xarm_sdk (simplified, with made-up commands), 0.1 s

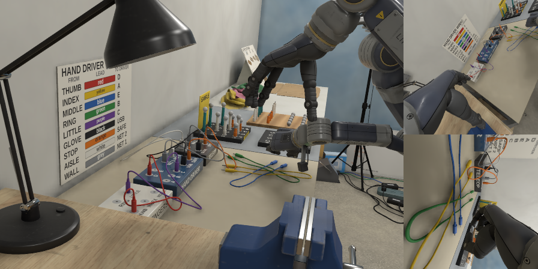R 253 -404 52, -39 -70 -60, 87 -49 0, 9, tips 17 30 106, 18 64 108, 7 43 75, -10 40 66, -21 39 60. L 480 168 338, 5 2 -100, -59 81 -2, 96, tips 15 12 123, 21 -106 124, 4 -106 125, -13 -107 122, -28 -104 102. Base. Camera 745 901 500, -15 -95 -28, -99 14 6
right.set_servo_cartesian([253.1, -403.9, 51.9, 179.8, 53.0, 60.4])
right.set_gripper_position(80)
right.move_thumb(17.5, 29.8, 106.2)
right.move_index(17.8, 64.4, 107.5)
right.move_middle(6.6, 43.2, 74.6)
right.move_ring(-10.2, 40.3, 66.0)
right.move_little(-21.5, 38.7, 59.8)
left.set_servo_cartesian([480.0, 168.2, 338.2, -179.0, 2.9, -143.9])
left.set_gripper_position(850)
left.move_thumb(15.1, 12.0, 123.1)
left.move_index(21.1, -105.7, 124.2)
left.move_middle(4.0, -106.2, 125.3)
left.move_ring(-12.5, -106.9, 121.5)
left.move_little(-28.1, -104.4, 102.2)
base.move(0.0, 0.0, 0.0)

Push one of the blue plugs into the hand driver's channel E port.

right.set_servo_cartesian([251.9, -403.3, 49.1, 180.0, 53.0, 60.5])
right.set_gripper_position(81)
right.move_thumb(17.7, 29.3, 106.9)
right.move_index(17.4, 64.2, 107.7)
right.move_middle(6.6, 43.2, 74.8)
right.move_ring(-10.3, 40.5, 65.4)
right.move_little(-21.2, 38.6, 59.9)
left.set_servo_cartesian([480.3, 168.1, 338.1, -178.9, 2.8, -143.8])
base.move(-0.1, 0.1, 0.0)
